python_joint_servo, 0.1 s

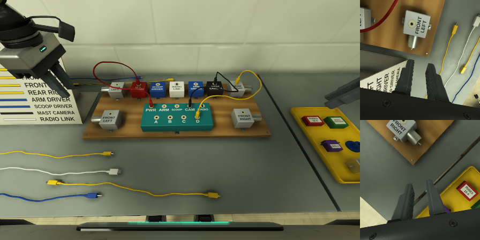R joints 90 93 -78 111 -75 87 143, 363 -395 202, 17 26 -95, 84 -54 0, 21. L joints 95 67 -81 110 96 -102 -46, 399 310 207, 0 0 -100, -100 -1 0, 21. Torso joints 444. Base. Head 0 53. Camera 114 0 449, 60 0 -80, 0 -100 0
right.servo_j([1.570, 1.619, -1.358, 1.939, -1.303, 1.524, 2.490])
right.gripper.move(0.021)
left.servo_j([1.652, 1.173, -1.406, 1.923, 1.681, -1.786, -0.799])
left.gripper.move(0.021)
torso.move(0.444)
base.move(0.000, 0.000, 0.000)
head.move(0.000, 0.929)

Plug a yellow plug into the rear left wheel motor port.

left.servo_j([1.656, 1.272, -1.410, 1.950, 1.585, -1.866, -0.901])
head.move(0.000, 0.928)
